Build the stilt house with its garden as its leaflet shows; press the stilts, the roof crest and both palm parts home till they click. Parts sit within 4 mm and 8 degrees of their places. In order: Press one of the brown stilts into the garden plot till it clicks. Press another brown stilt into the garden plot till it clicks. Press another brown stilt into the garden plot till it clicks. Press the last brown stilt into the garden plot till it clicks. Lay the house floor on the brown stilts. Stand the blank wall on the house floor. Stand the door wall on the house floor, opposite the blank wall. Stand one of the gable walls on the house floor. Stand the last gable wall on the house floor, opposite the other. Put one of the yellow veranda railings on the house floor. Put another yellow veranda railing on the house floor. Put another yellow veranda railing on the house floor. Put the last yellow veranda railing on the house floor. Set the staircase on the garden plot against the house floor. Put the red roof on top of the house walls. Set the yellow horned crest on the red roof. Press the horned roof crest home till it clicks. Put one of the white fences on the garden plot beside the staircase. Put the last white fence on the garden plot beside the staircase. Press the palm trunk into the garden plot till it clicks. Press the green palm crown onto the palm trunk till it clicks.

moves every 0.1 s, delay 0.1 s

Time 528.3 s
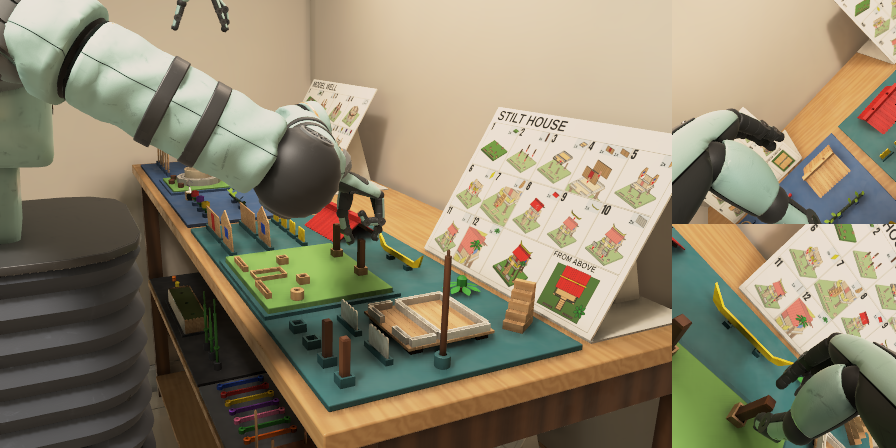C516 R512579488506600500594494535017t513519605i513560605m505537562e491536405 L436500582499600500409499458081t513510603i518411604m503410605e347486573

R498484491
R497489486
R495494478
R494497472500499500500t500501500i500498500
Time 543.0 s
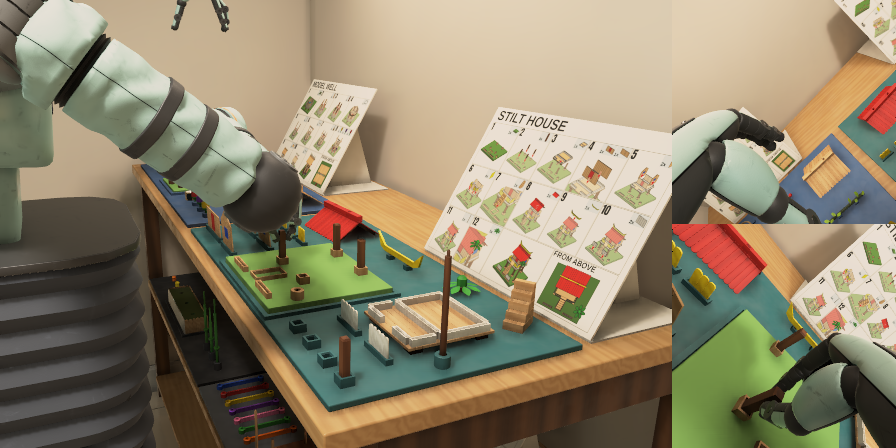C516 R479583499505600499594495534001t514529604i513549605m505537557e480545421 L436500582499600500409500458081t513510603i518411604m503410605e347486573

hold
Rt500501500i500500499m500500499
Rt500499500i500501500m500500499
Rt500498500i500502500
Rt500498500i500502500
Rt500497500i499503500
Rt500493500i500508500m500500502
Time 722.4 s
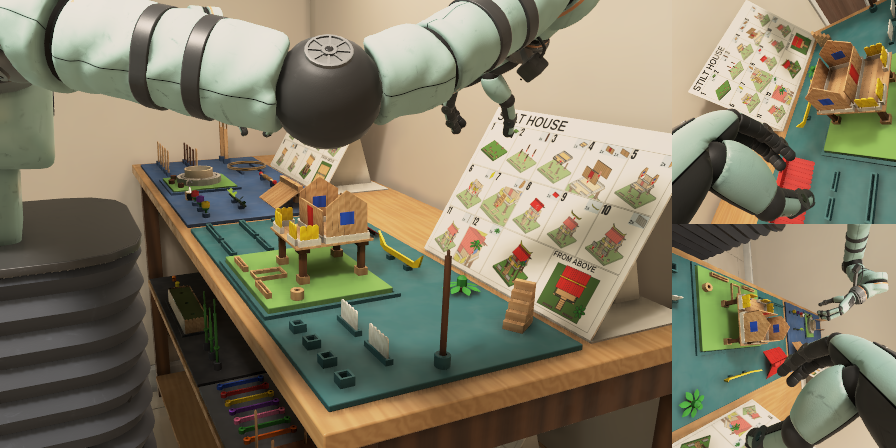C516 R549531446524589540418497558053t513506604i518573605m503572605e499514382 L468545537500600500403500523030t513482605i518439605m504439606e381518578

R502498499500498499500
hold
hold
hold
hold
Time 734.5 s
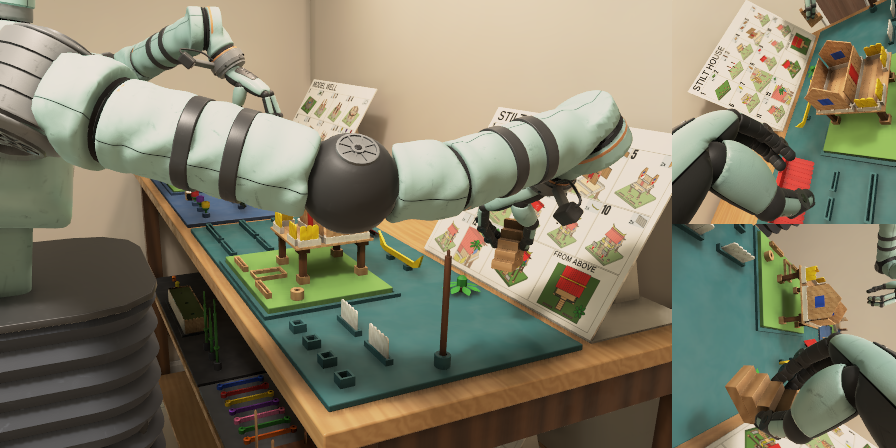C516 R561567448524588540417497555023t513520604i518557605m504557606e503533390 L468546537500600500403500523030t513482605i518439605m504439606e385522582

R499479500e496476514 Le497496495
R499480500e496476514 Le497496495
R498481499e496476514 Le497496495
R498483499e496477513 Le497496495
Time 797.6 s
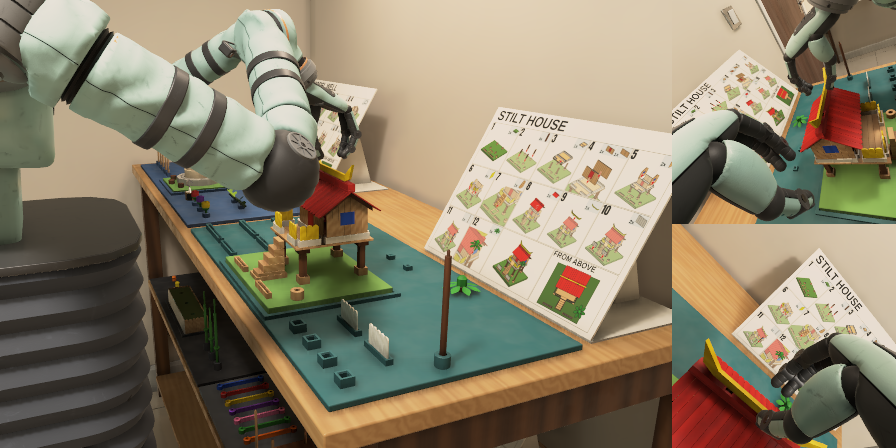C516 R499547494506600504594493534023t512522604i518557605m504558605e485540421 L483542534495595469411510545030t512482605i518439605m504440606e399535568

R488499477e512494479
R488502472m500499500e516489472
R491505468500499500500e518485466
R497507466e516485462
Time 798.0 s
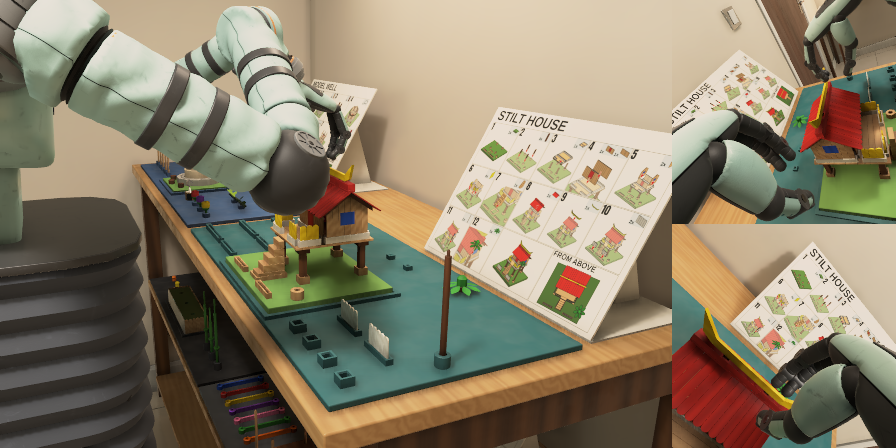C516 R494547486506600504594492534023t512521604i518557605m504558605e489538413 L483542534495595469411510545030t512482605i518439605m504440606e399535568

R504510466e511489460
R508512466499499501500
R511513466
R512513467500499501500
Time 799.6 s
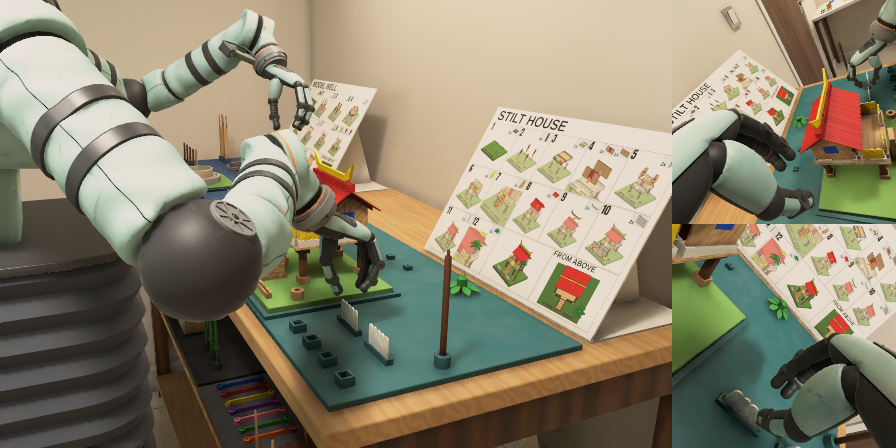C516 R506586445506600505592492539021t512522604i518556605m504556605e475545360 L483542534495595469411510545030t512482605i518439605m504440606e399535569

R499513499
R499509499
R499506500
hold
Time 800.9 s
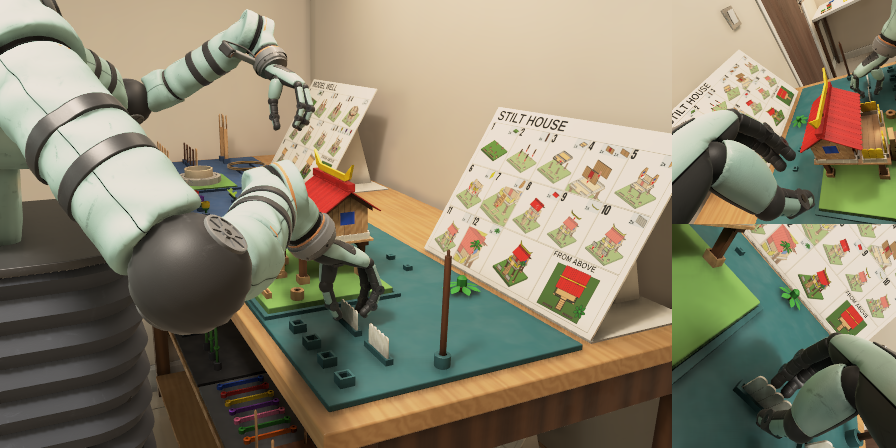C516 R506593445506600505592492539021t512522604i518556605m504557605e474546360 L483542534495595469411510545030t512482605i518439605m504440606e399535569

Rt501507499i500495499m500498500
Rt500503500i500497500m500496500
Ri500498500m500499500
Rm500499500
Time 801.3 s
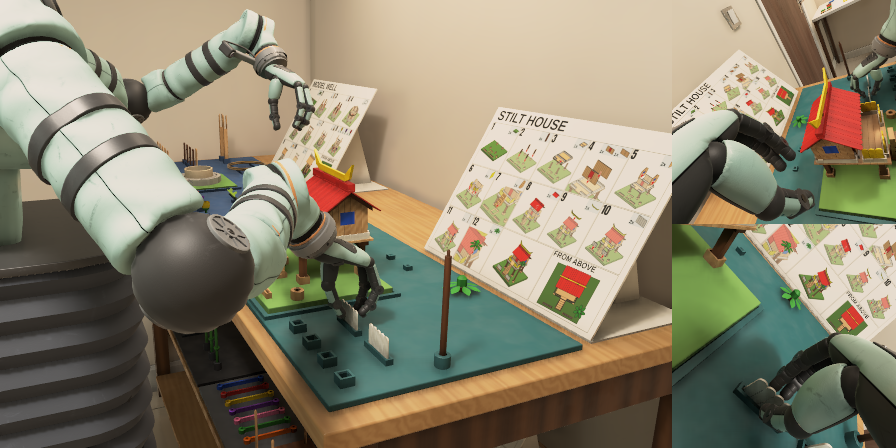C516 R506593445506600504592493539013t513527604i518552605m504554605e474547361 L483542534495595469411510545030t512482605i518439605m504440606e399535569

Rt500501500i500499500m500499500
Rt500505499i500497499m500498499
Rt500504500i500496500m500496500
Rm500496500
Rt500502501i500497501m500496501
Rt500503500i500496500m500496500
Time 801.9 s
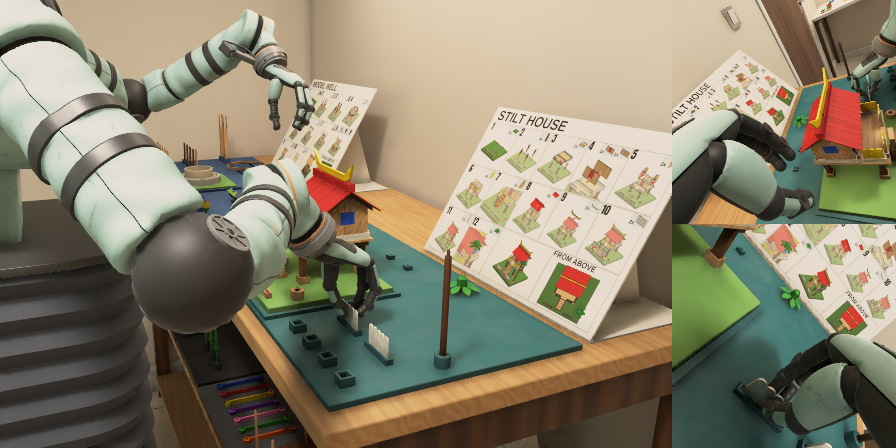C516 R506593445506600504592493539006t513530604i518549605m504550605e474547361 L483542534495595469411510545030t512482605i518439605m504440606e399535569

Rt500504500i500495500m500495500
Rt500505500i500495500m500495500
Rt500502500i500497500m500497500
Rt500504498i500497498m500500499
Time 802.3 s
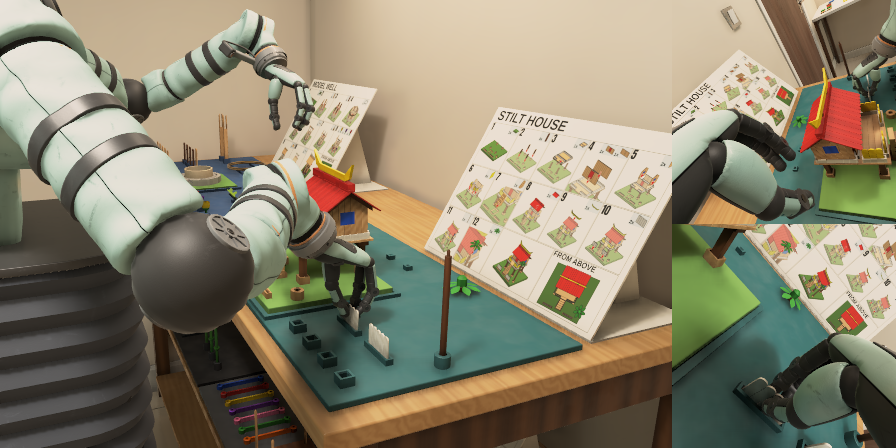C516 R506593445506600504592493539000t513533605i518545606m504545606e474546361 L483542534495595469411510545030t512482605i518439605m504440606e399535569

Rt501508496i499494497m500499498
Ri499496498
Rt501511497i500495498m500497499
hold
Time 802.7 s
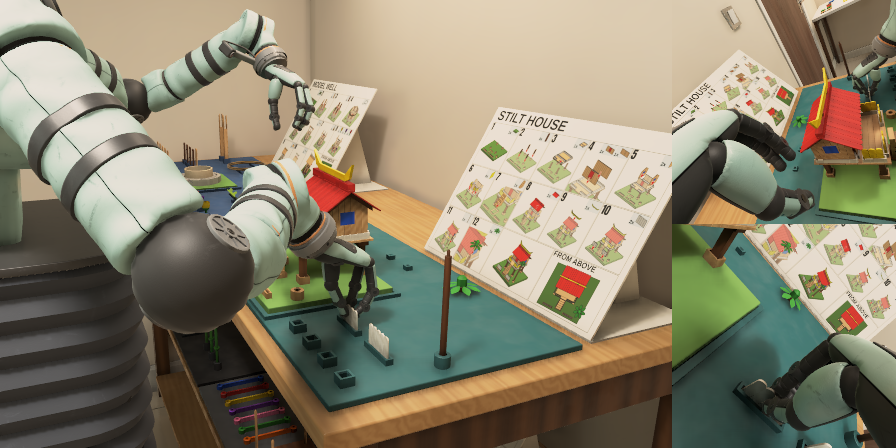C516 R506593445506600504592493539000t513532604i517542605m504544604e474547361 L483542534495595469411510545030t512482605i518439605m504440606e399535569

Rt501510497i500496498m500498500
hold
R499498500
R499494500
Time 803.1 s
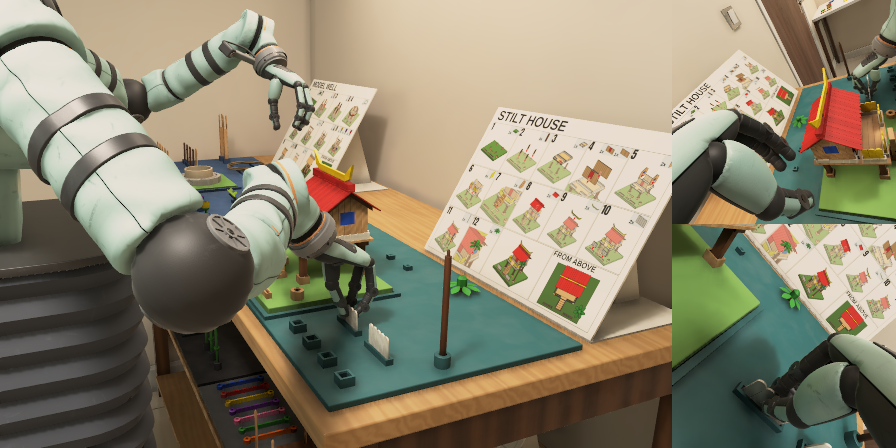C516 R506593445506600504592493539000t513532605i518542605m504544605e474547361 L483542534495595469411510545030t512482605i518439605m504440606e399535569

R499488499
R499483499
R498480500
R494482501
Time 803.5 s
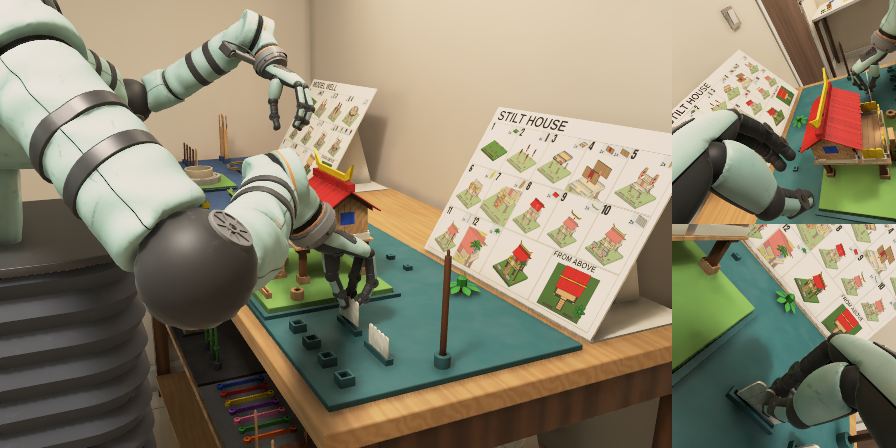C516 R506588445506600504592493539000t512532605i518542605m503544605e475545361 L483542534495595469411510545030t512482605i518439605m504440606e399535569

R490485503
R484490505
R478494506
R471495507e495511510
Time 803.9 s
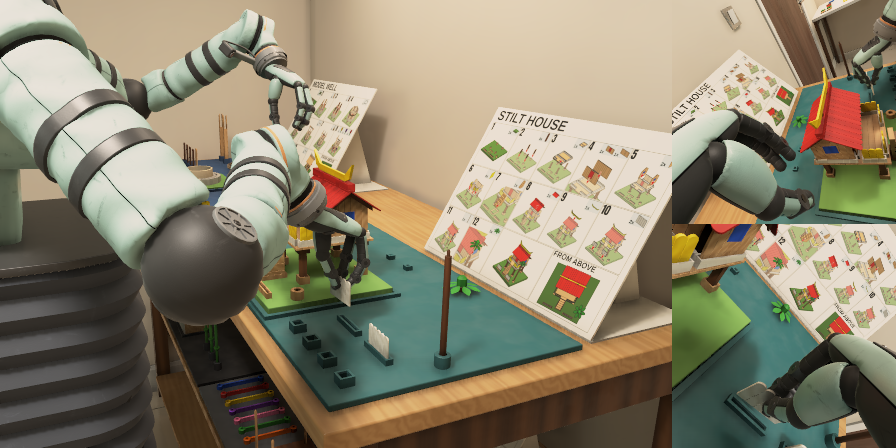C516 R502582447506600504592493539000t512532605i518542605m503544605e475546362 L483542534495595469411510545030t512482605i518439605m504440606e399535569

R467496509
R468496511
R469497513
R472497518t502510497i500497499m500497498
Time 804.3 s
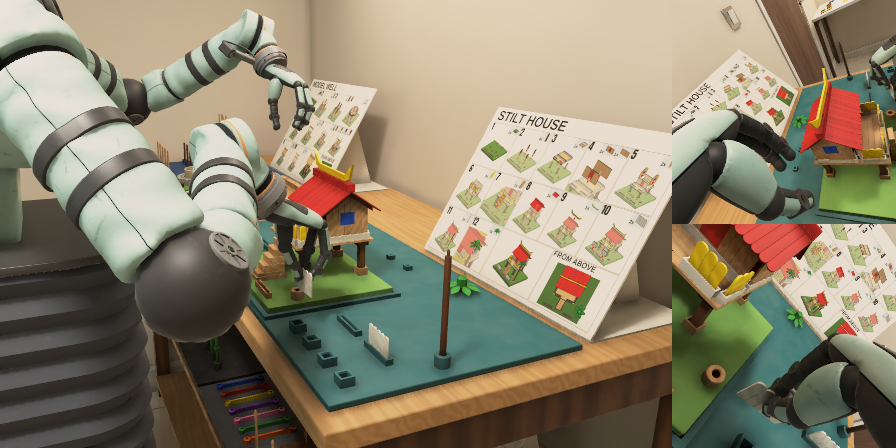C516 R489581451506600504592493539000t512532605i518542605m503544605e472552368 L483542534495595469411510545030t512482605i518439605m504440606e399535568

R476497522e491519531
R480498526500500501500
R483498530
R484499532e491512540
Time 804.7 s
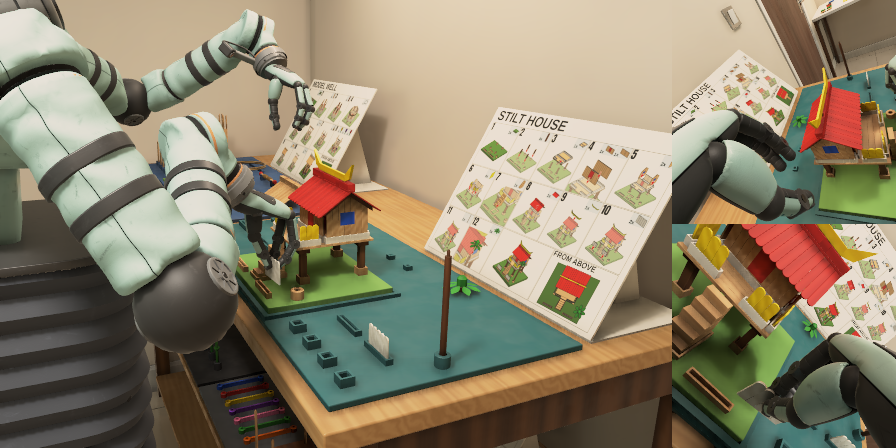C516 R477580462506600504592493539000t513532605i518542605m503544605e466563386 L483542534495595469411510545030t512482605i518439605m504440606e399535568

R484499533500500500500
R484499533e490505539
R484498532500500501500
R485499530e492500533
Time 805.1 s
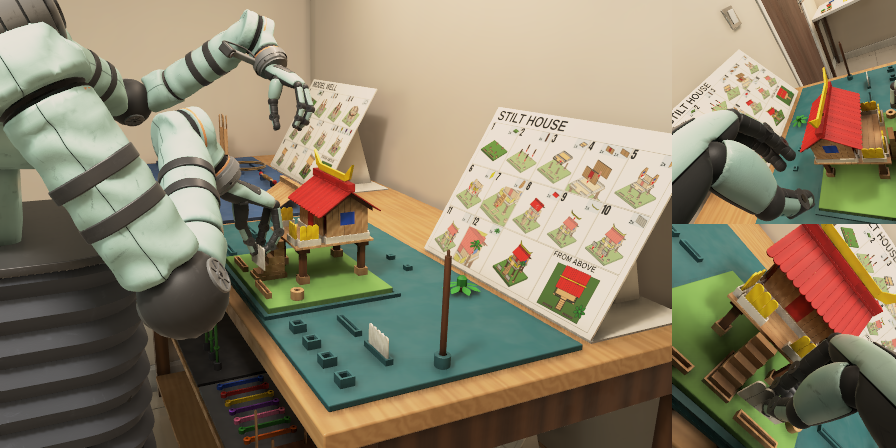C516 R471580478505600503592494539000t513532605i518542605m503544605e461566403 L483542534495595469411510545030t512482605i518439605m504440606e399534568

R486499528
R488498525
R490498522e497495522
R492500517
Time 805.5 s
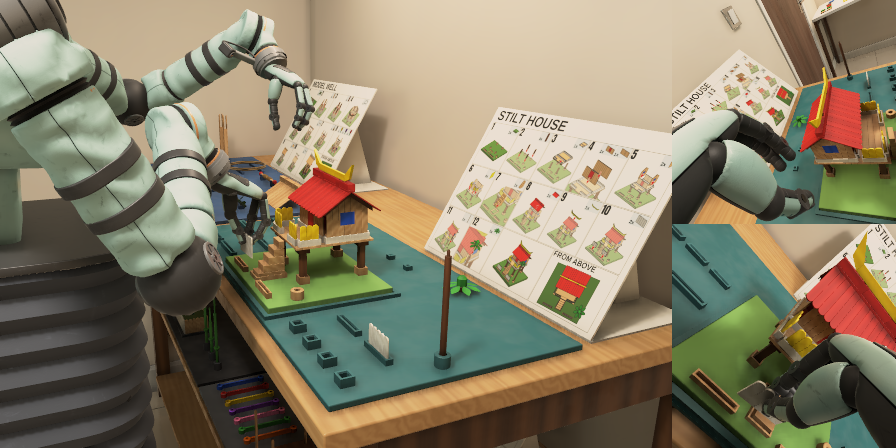C516 R465581490504600503592495539000t513532605i518542605m503544605e458565415 L483542534495595469411510545030t512482605i518439605m504440606e399535568

R493503513
R495506509
R498508504500500500500
R499508501
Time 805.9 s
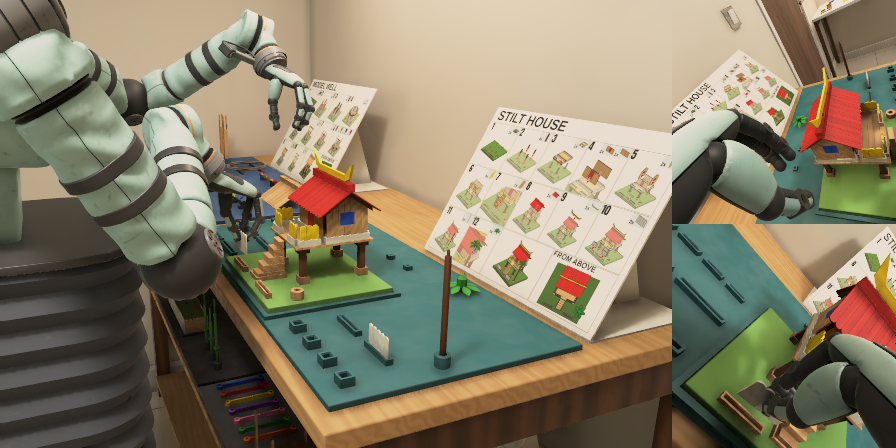C516 R463582496505600503592495539000t513533605i518542605m503544605e458564418 L483542534495595469411510545030t512482605i518439605m504440606e399535568

R499506499
hold
hold
R500499499
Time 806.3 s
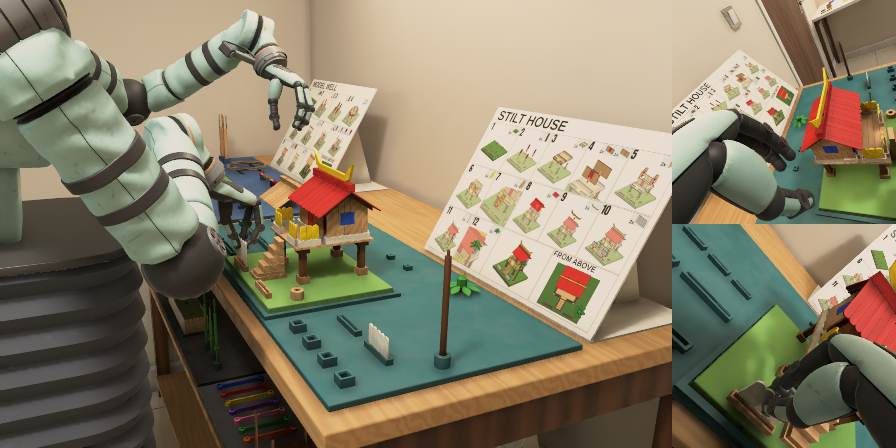C516 R463586496504600503592495539000t513533605i518542605m503544605e458564418 L483542534495595469411510545030t512482605i518439605m504440606e399535568

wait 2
R499499498500502500500e501499501
R499500497501504500500
R499501498501504499500
R499501498500504499500
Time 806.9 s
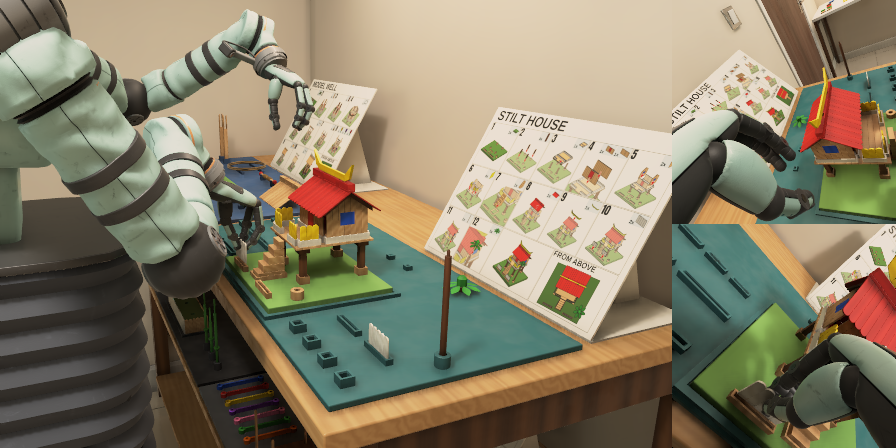C516 R463586496504600503593495536000t513533605i518542605m503544605e458564418 L483542534495595469411510545030t512482605i518439605m504440606e399534568

Rt503511496
hold
hold
hold
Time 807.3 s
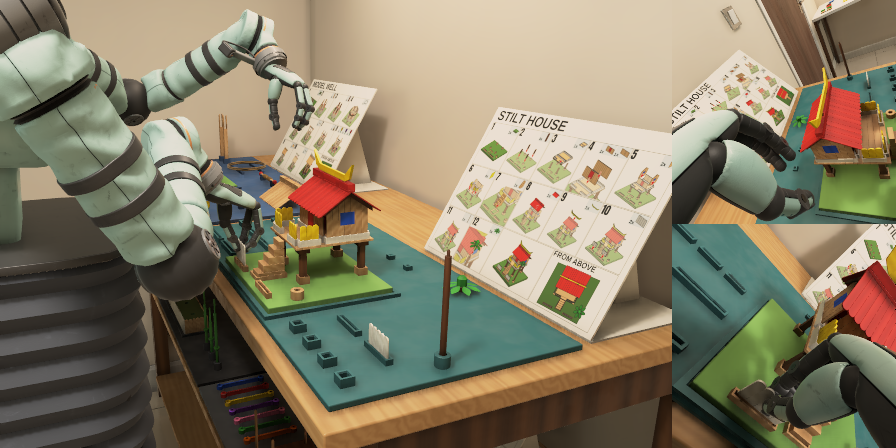C516 R462587496505600503594494533000t513533605i518542606m503544605e457565418 L483542534495595469411510545030t512482605i518439605m504440606e399535568

R499499498501500500500
hold
hold
R500500499
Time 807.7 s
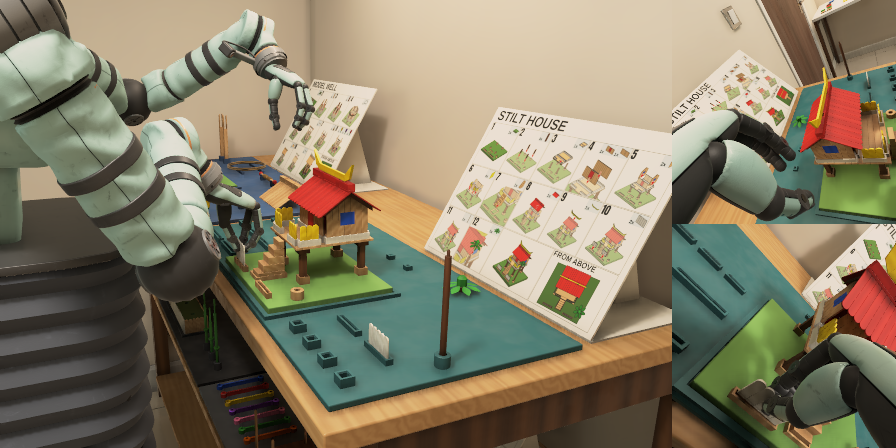C516 R462587496505600504594494533000t513533605i518543606m503544605e457565418 L483542534495595469411510545030t512482605i518439605m504440606e399535568

R500501499
hold
hold
hold
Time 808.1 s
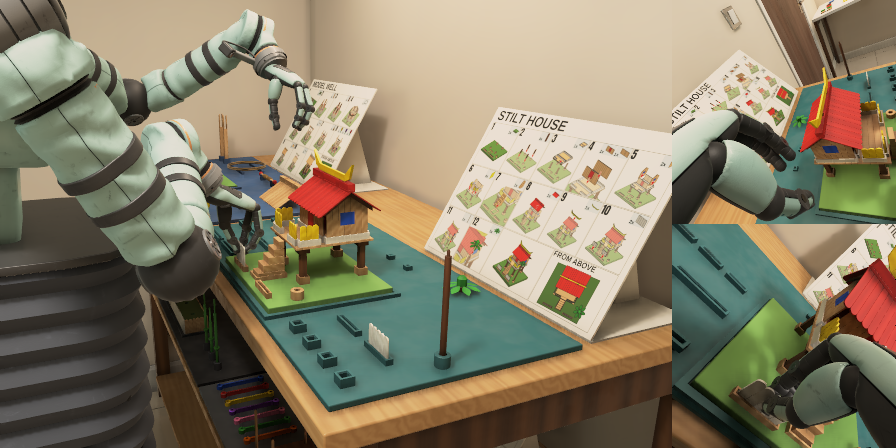C516 R462587496505600504594494533000t513533605i518543606m503544605e457565418 L483542534495595469411510545030t512482605i518439605m504440606e399535568

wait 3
R500499498
Rt501510497m501496498
hold
hold
R499499499500498499500
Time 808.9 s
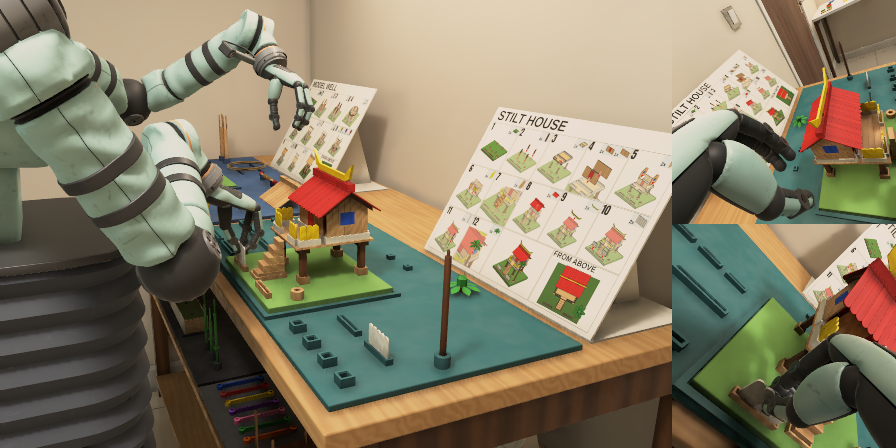C516 R463587496505600504594494533000t513533605i518543606m504544605e457565418 L483542534495595469411510545030t512482605i518439605m504440606e399535568

R499499499500497498500
R499500499
R499501499500499500500
R499501499
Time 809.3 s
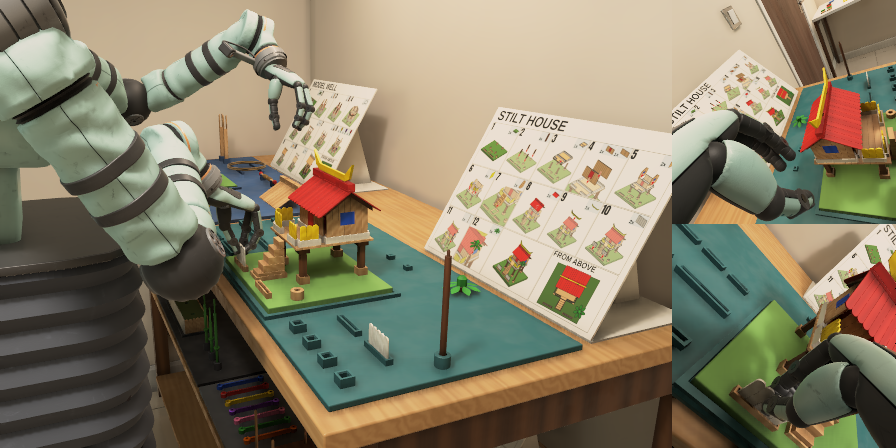C516 R462588496507600504593492535000t513533605i518543606m504544604e458564417 L483542534495595469411510545030t512482605i518439605m504440606e399535568

R500501499
R500501498
R499500498
R499500499
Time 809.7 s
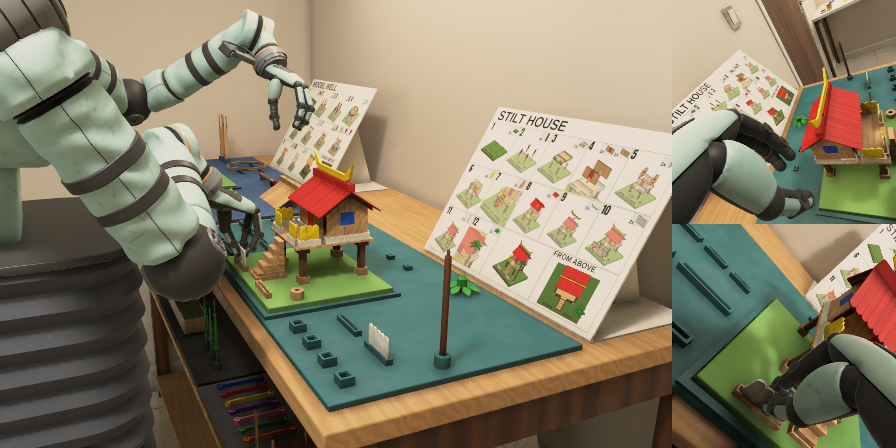C516 R462589496507600503593492536000t513533605i518543606m504544604e459564417 L483542534495595469411510545030t512482605i518439605m504440606e399535568

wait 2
Rt501508498i499497499m500498499
Rt500503500i500499500m500499500
Rt500499500i500501500m500501500
Rm500501500
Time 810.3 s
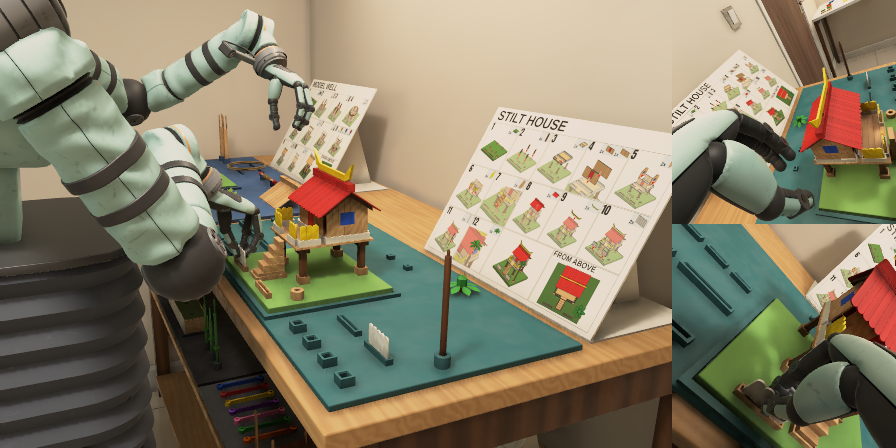C516 R462589496507600503593493536000t513532605i518543606m504544605e459564417 L483542534495595469411510545030t512482605i518439605m504440606e399535568

Rt500498499i500502500m500502499
Rt500498500i500502501m500503500
Rt500495499i500507500m500506500
Ri500508500m500506501
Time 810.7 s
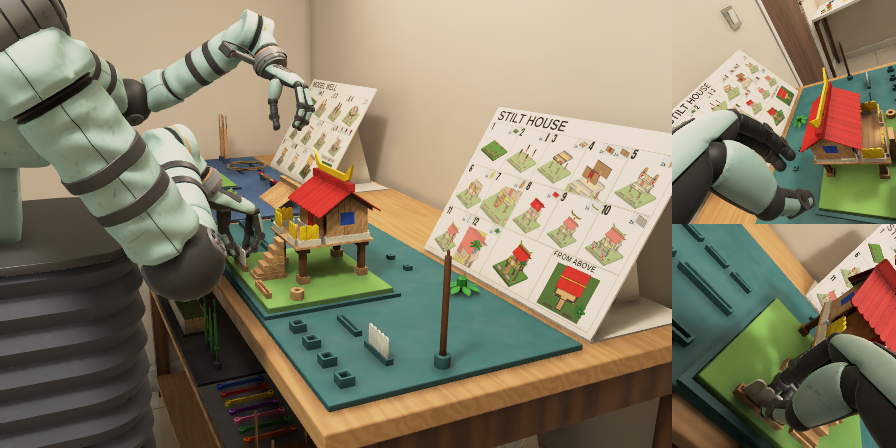C516 R462589496507600503593493536004t513530605i518546606m504547604e459564417 L483542534495595469411510545030t512482605i518439605m504440606e399535568

Ri499506499
Rt500499500m499502500
R499497499
R499493499
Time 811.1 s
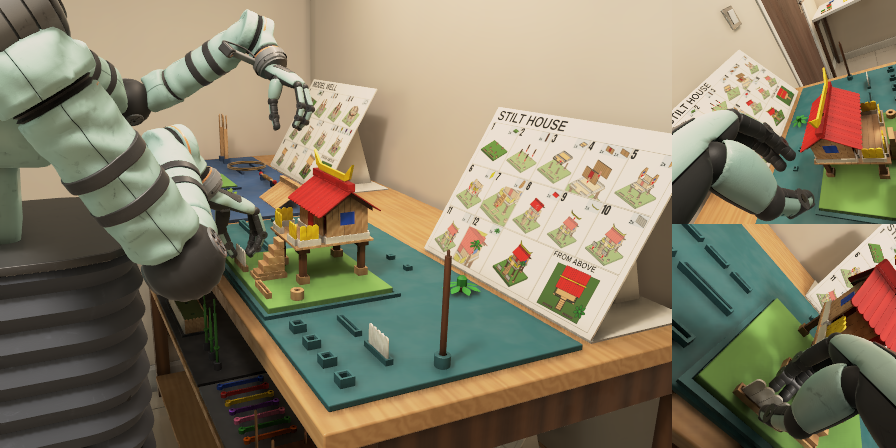C516 R462589496507600503593493536013t513526604i518552605m504552605e459564417 L483542534495595469411510545030t512482605i518439605m504440606e399535568

R499488498
R499484497
R500482496
R503485492e500501499
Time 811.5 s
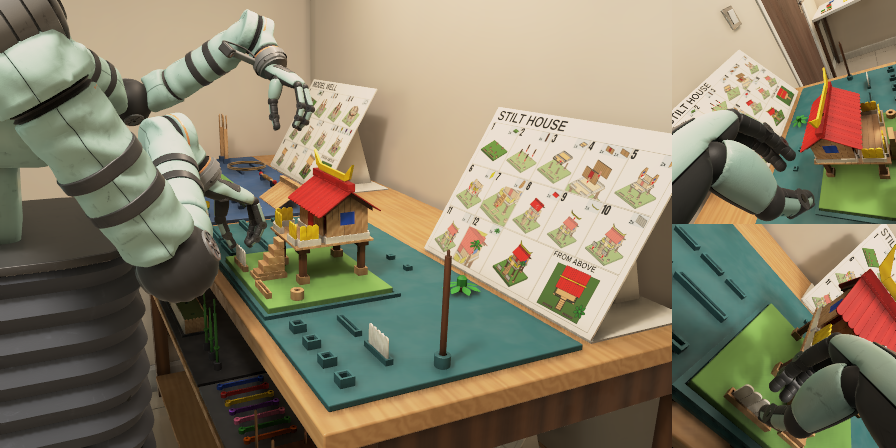C516 R462583495506600504593493536013t513526604i517553605m503552605e456565418 L483542534495595469411510545030t512482605i518439605m504440606e399535568

R505490486
R508495480
R511498474
R513499468e510501471
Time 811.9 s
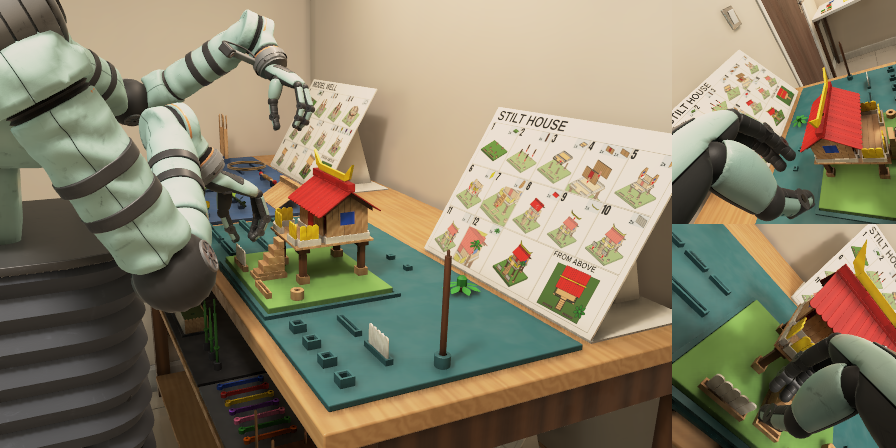C516 R466580487507600504593493536013t513526604i517553605m503552605e457567411 L483542534495595469411510545030t512482605i518439605m504440606e399535568

R514499465
R515499464
R516499463e513495462
R516499464
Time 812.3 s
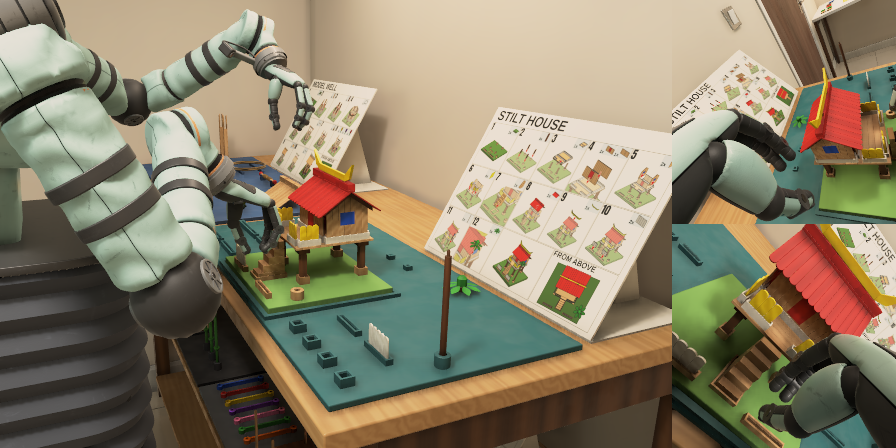C516 R472580472507600504593492536013t513526604i517553605m503552605e462566395 L483542534495595469411510545030t512482605i518439605m504440606e399535568

R516499464
R517499465e515484460
R520499467500499500500
R523499469
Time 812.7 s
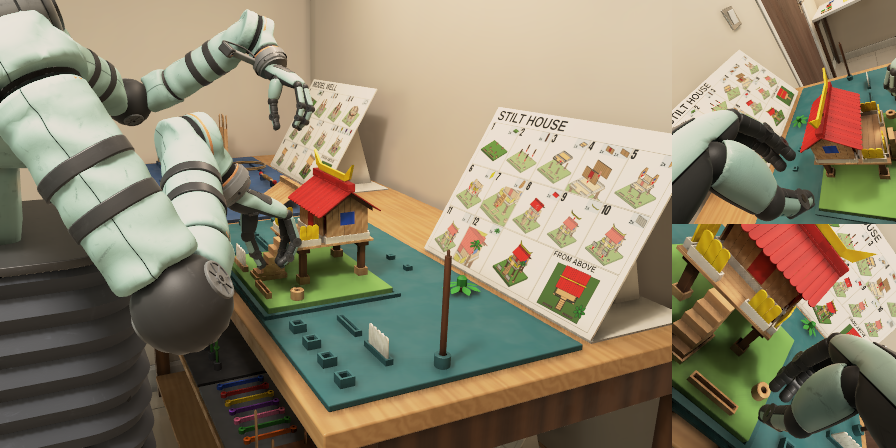C516 R479580458507600504593492536013t513526604i517553605m503552605e467562381 L483542534495595469411510545030t512482605i518439605m504440606e399535568

R526499471t500499500m500501501
R528500473
R528499474i500501500m500501500
R529498474e508471470
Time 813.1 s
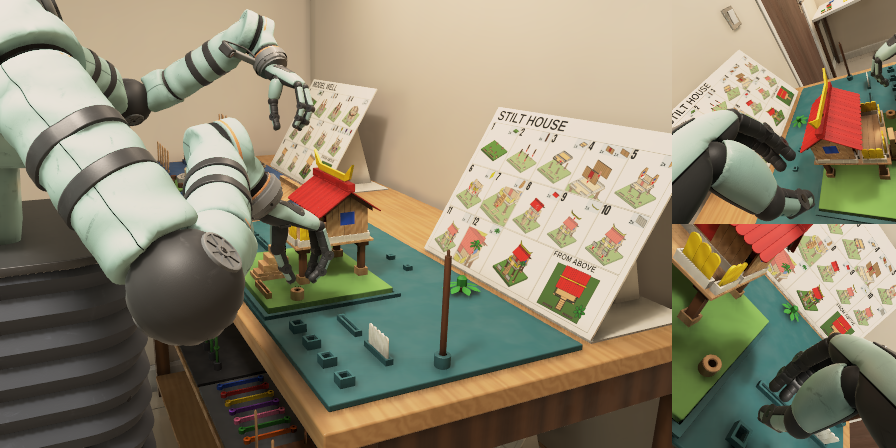C516 R492581444506600504593493537014t513526604i517553605m503553605e472548361 L483542534495595469411510545030t512482605i518439605m504440606e399535568

R529499474t500499500i500501500m500501500
R528499475
R526498477t500498500i500501500m500501500
R523499479m500501500
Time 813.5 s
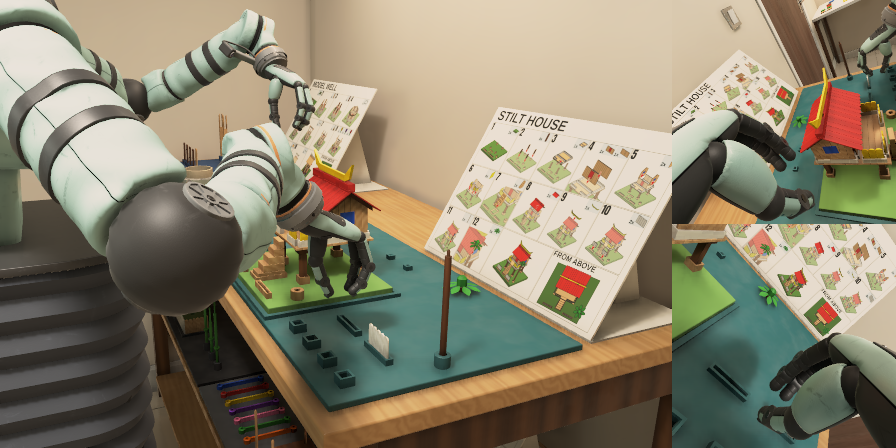C516 R505581433506600504593493537016t513525604i517554605m503554605e473536350 L483542534495595469411510545030t512482605i518439605m504440606e399535569

R520500482i500501500m500501500
R517503485i500501500m500501500
R513508488500499500500m500501500
R508513492
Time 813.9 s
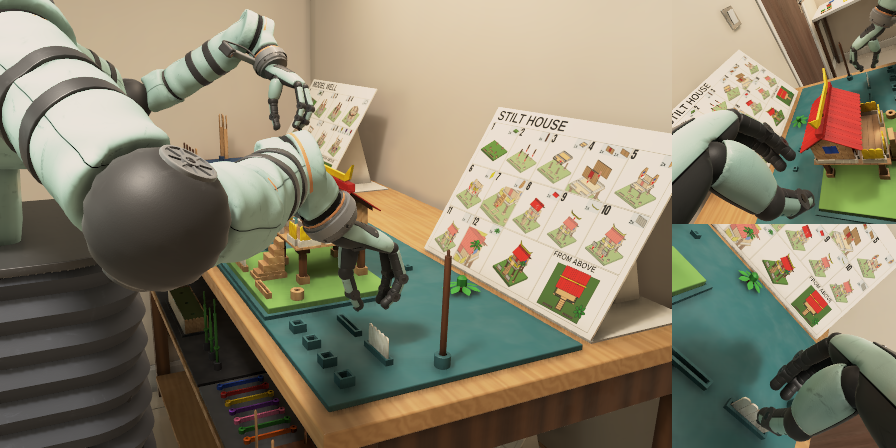C516 R513583427506600504592493537018t513524604i517555605m503555605e472531345 L483542534495595469411510545030t512482605i518439605m504440606e399535569

R504516495
R501516498
R499513499
R498510500e499504502
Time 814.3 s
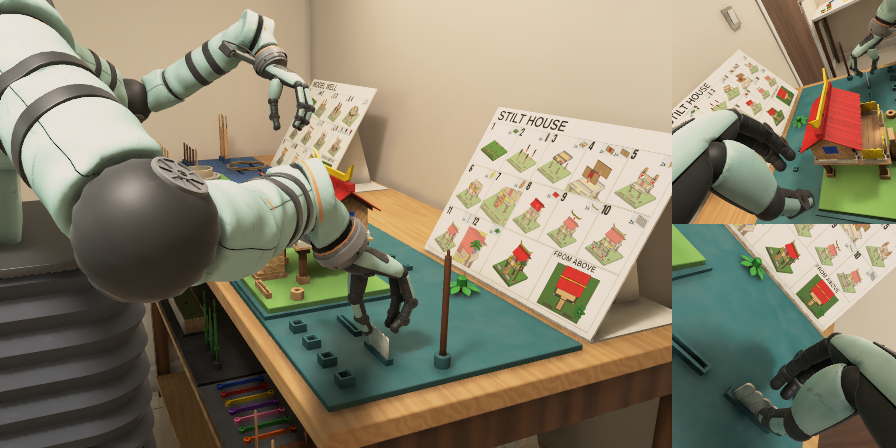C516 R514590425506600504592493538019t513524604i517555605m503556605e470534345 L483542534495595469411510545030t512482605i518439605m504440606e399535569

R498506500
R499502500
hold
hold
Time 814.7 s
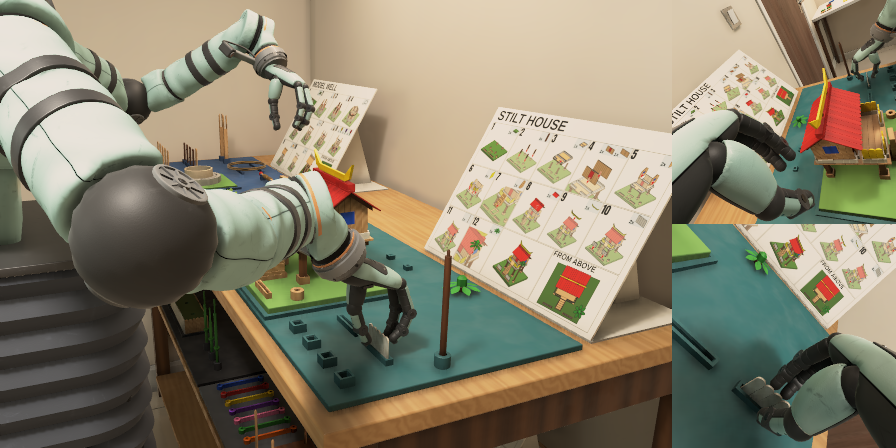C516 R514592425506600504592493538019t513524604i517555605m503556605e470534345 L483542534495595469411510545030t512482605i518439605m504440606e399535568

R499499499
hold
R500499500t500502500i500498500m500499500
R500499501t500506499i500495499m500498499
R500499501500501500500t500501500i500499500m500498500
Rt500503499i500498499
Rt500500501i500499500m500499500
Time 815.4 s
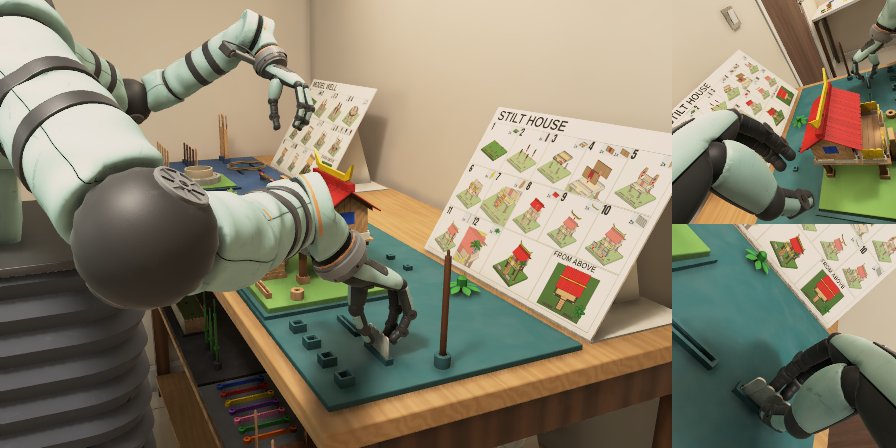C516 R515593426506600504593493537013t513527604i517552605m503554605e470535346 L483542534495595469411510545030t512482605i518439605m504440606e399535568

Rt500501500
Rt500505499i500497499m500498499
Rt500501500i500501500m500499500
Rt500504499i500499500m500499500
Rt500502501i500498501m500496501
hold
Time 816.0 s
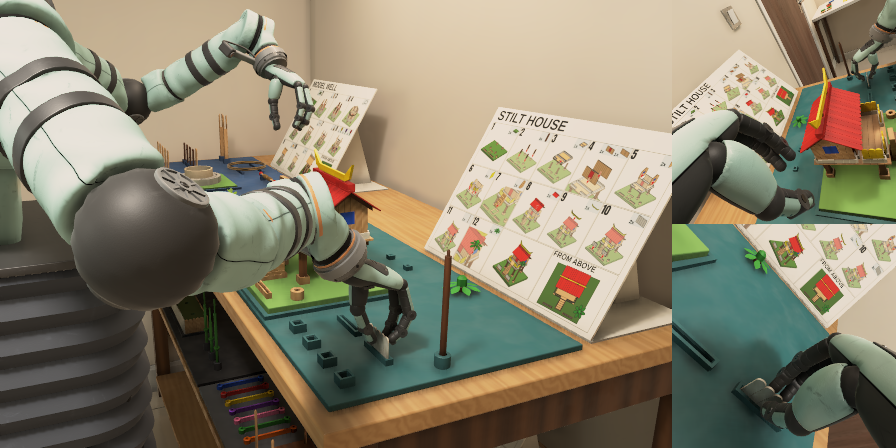C516 R514593426506600504593493537008t513530604i517551605m503552605e470535346 L483542534495595469411510545030t512482605i518439605m504440606e399535568

Rt500502501i500496500m500495500
Rt500504500i500495500m500494500
Rt500505500i500495500m500494500
Ri500496500m500497500
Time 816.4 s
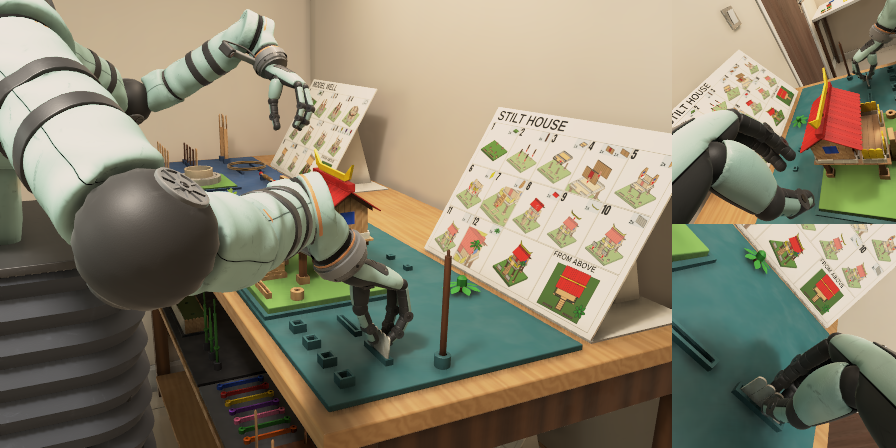C516 R514593426506600504593493537000t513533605i517546606m503546606e470535346 L483542534495595469411510545030t512482605i518439605m504440606e399535568

Rt500505498i500498499m500499499
Rt501509496i500496498m500498498
hold
Rt500509497i500494498m501495498
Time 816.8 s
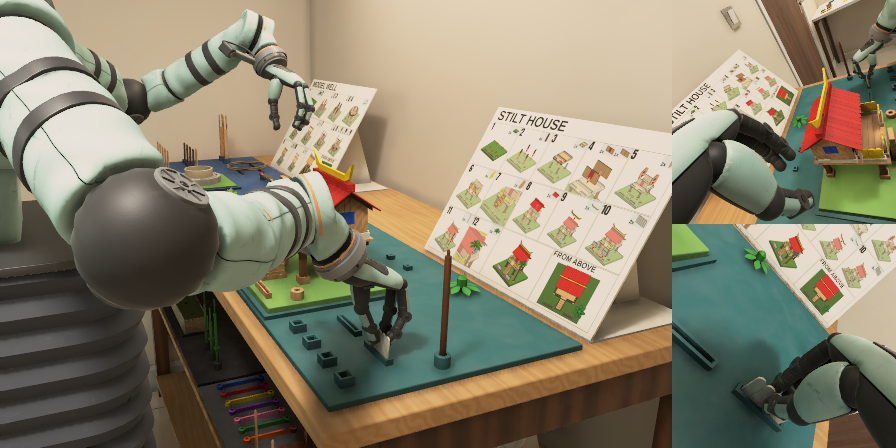C516 R514593426506600504593493537000t513534605i518545606m503545606e470535346 L483542534495595469411510545030t512482605i518439605m504440606e399535568

hold
Ri499494498
R499499501
hold
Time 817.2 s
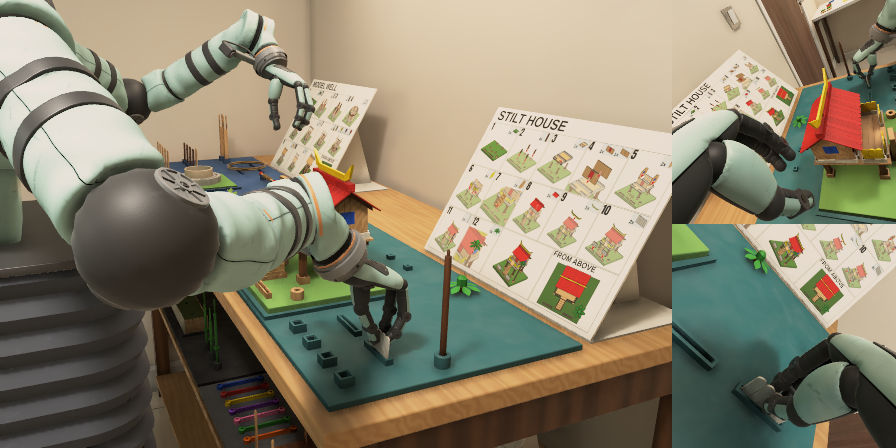C516 R515593426506600504593493537000t513534605i518544605m504545606e470535346 L483542534495595469411510545030t512482605i518439605m504440606e399535568

hold
R499493500
R499488500
R499484500
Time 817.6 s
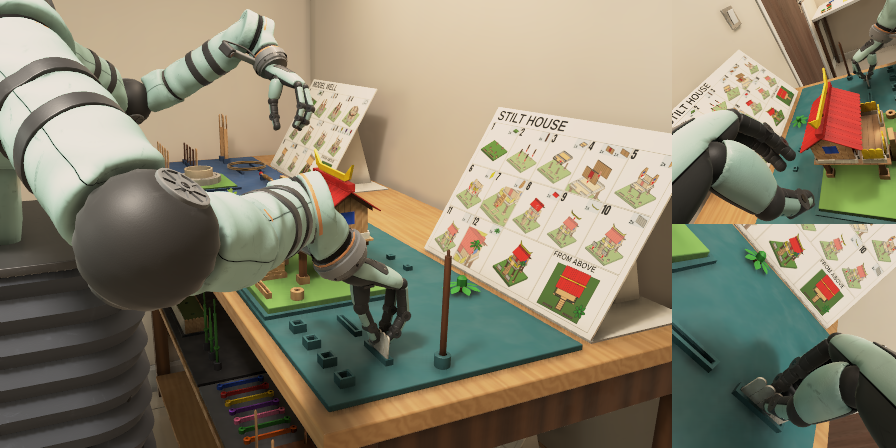C516 R514591426506600504593493537000t513534605i518544605m504545606e471534346 L483542534495595469411510545030t512482605i518439605m504440606e399535568

R498481501
R494483503t502510497m500497498
R490487506
R486491510
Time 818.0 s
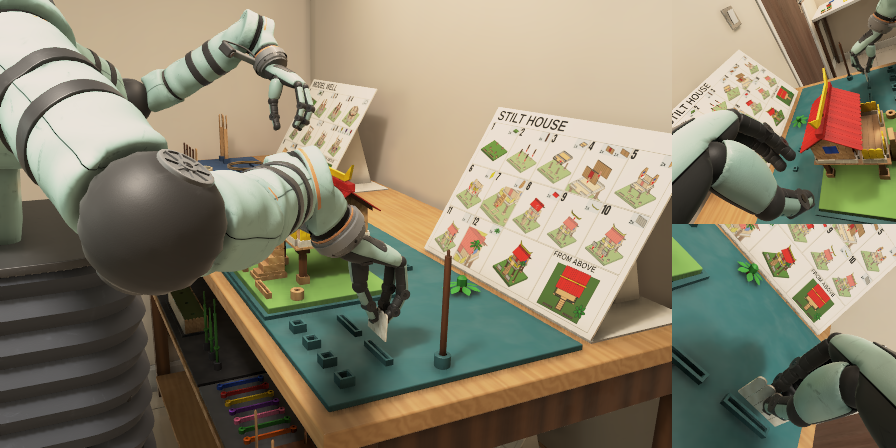C516 R513585427506600504593493537000t513534605i518544605m504544606e472532345 L483542534495595469411510545030t512482605i518439605m504440606e399535568

R481494514
R476496519
R472497522501500499500
R470497522
